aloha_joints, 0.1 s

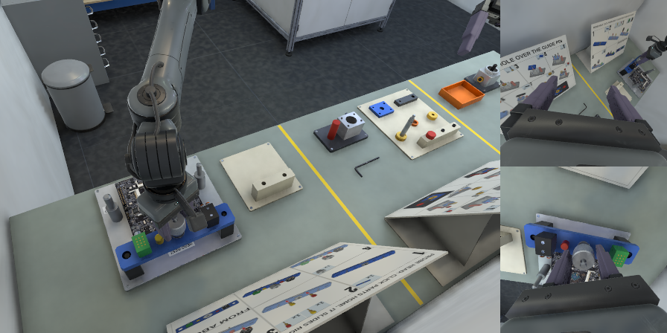R joints -4 -1 42 84 -16 -80 142, 310 -483 977, 0 0 -100, 21 -98 0, 46. L joints 19 35 -23 104 -66 -18 -126, 495 107 1239, 32 -68 -66, -84 -53 15, 94. Torso joints 772. Base. Camera 618 -595 1563, -45 43 -79, 62 78 7
[0.334, 0.610, -0.401, 1.823, -1.146, -0.319, -2.193, 1.00, -0.073, -0.009, 0.734, 1.468, -0.277, -1.400, 2.473, 0.49, 0.772, 0.000, 0.000, 0.000]

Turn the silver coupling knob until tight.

[0.334, 0.610, -0.401, 1.823, -1.146, -0.319, -2.193, 1.00, -0.083, 0.027, 0.732, 1.451, -0.461, -1.389, 2.239, 0.49, 0.772, 0.000, 0.000, 0.000]
